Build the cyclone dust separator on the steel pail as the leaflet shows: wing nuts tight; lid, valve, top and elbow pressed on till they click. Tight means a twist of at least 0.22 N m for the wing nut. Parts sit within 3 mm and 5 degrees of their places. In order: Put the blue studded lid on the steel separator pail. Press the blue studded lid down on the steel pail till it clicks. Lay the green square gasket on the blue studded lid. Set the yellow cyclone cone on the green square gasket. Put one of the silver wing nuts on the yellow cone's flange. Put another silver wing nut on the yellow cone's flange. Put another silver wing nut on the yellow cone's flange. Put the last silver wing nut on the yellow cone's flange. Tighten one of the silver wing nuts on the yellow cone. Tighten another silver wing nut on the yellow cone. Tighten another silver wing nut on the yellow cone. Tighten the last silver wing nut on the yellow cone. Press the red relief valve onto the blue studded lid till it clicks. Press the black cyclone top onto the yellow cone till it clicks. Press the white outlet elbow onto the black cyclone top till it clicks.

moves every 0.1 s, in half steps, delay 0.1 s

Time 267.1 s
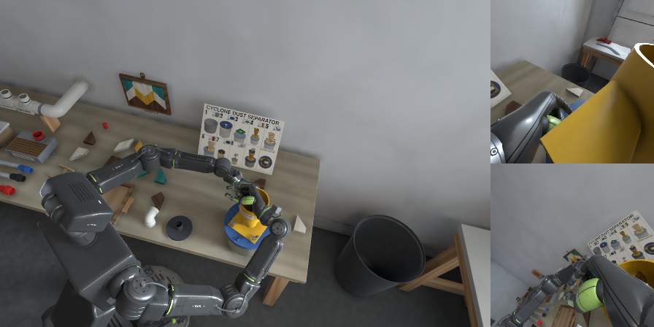C553 R499734390401506513513495599005t515532625i515561626m506543574r490540567l479538560e507776309 L527785403521571433413483455027t517484625i515426626m507457574r490460566l478461560e419747435

Rl498501501 L497500505t497498499
Rl498500501 Lt496497499
Rl499501501 L501500504t496497499
Rl498500501
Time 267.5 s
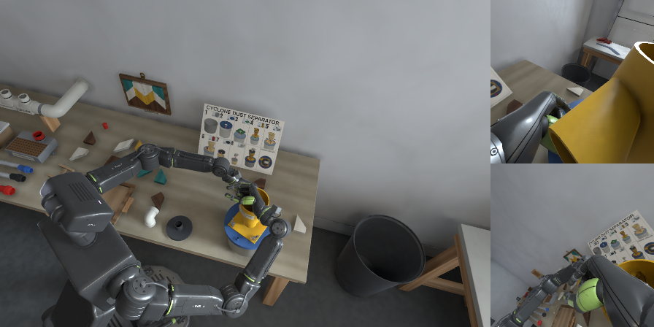C553 R499734390401506513513495599005t515532625i515561626m506543574r490540567l479539560e507776309 L526785403521571433413483455027t516483624i515426626m507457574r490460566l478461560e418747436

Lt496497500
L499502506t496496500
L492500503
L485500504t496495499
L481500512t496496499
Rl497500502 L480500520
